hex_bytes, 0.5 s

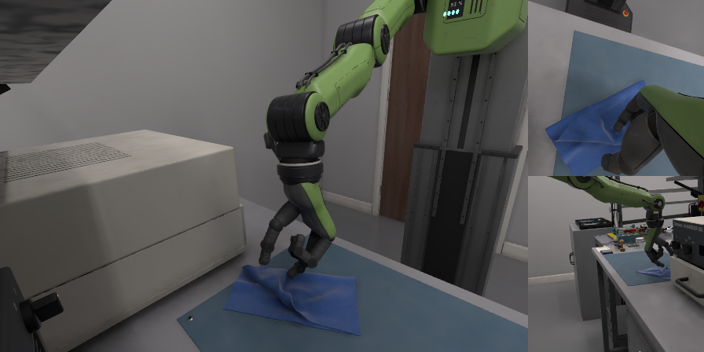R 8 264 347, -58 77 -26, 78 62 11, 22, tips 15 21 124, 15 73 125, 6 43 74, -10 40 66. Camera 1182, -2 32 95, 100 7 0

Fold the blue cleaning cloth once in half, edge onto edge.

79F8497AB8289C3B71C43800800800800800800800800800800800800
